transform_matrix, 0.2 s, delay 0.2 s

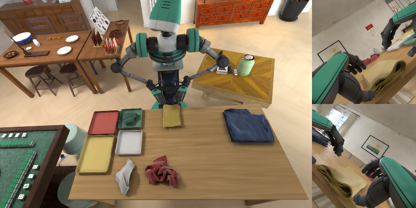R 348 -63 68, 65 36 -67, 59 33 74, 56, tips 15 11 124, 21 83 125, 4 83 125, -13 83 121, -27 85 109. L 339 70 62, 67 -29 -69, -63 27 -73, 56, tips 15 -11 124, 21 -82 125, 4 -82 125, -12 -83 121, -28 -85 109. Base. Camera 1179 -22 1108, -61 -8 -79, 0 100 -9
right matrix: -0.490 0.585 0.646 0.348 0.872 0.329 0.364 -0.063 0.000 0.741 -0.671 0.068; gripper: 0.056; thumb: 0.015 0.011 0.124; index: 0.021 0.083 0.125; middle: 0.004 0.083 0.125; ring: -0.013 0.083 0.121; little: -0.027 0.085 0.109
left matrix: -0.396 -0.631 0.667 0.339 -0.918 0.266 -0.292 0.070 0.007 -0.728 -0.685 0.062; gripper: 0.056; thumb: 0.015 -0.011 0.124; index: 0.021 -0.082 0.125; middle: 0.004 -0.082 0.125; ring: -0.012 -0.083 0.121; little: -0.028 -0.085 0.109
base: 0.000 0.000 0.000

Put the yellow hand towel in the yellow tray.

right matrix: -0.465 0.520 0.717 0.335 0.886 0.273 0.376 -0.054 -0.001 0.810 -0.587 0.042; ring: -0.013 0.083 0.122; little: -0.028 0.085 0.109
left matrix: -0.471 -0.519 0.713 0.333 -0.882 0.275 -0.383 0.065 0.003 -0.809 -0.587 0.040
